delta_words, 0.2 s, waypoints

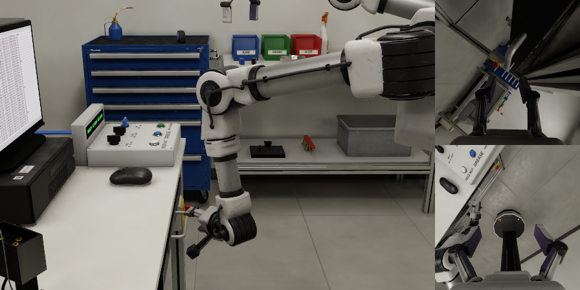R 64 116 1408, 0 100 0, 71 0 71, 96. L -56 607 1179, -46 33 82, -58 -82 0, 45. Camera 625, 0 32 95, 100 0 0

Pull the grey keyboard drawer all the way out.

R right 0 L left 1 away 1 tipaway 0
